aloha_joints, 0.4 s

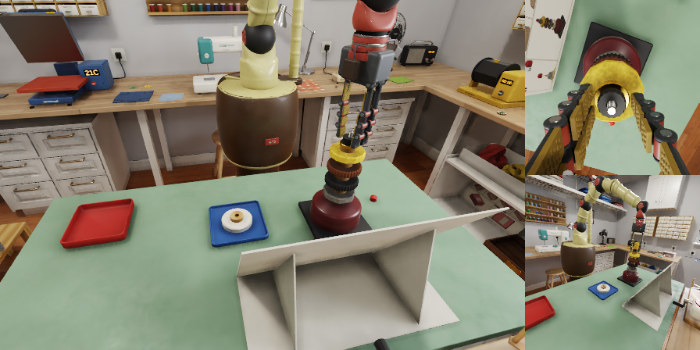R joints 0 23 21 77 0 59 75, 684 1 272, 0 0 -100, -97 -25 0, 42. Torso joints 255. Base. Camera 1150 -380 547, -77 28 -57, 33 94 0
[0.002, 0.397, 0.360, 1.343, 0.005, 1.037, 1.314, 0.32, 0.255, 0.000, 0.000, 0.000]

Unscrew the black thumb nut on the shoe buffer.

[0.000, 0.397, 0.362, 1.341, 0.002, 1.038, 2.303, 0.32, 0.255, 0.000, 0.000, 0.000]
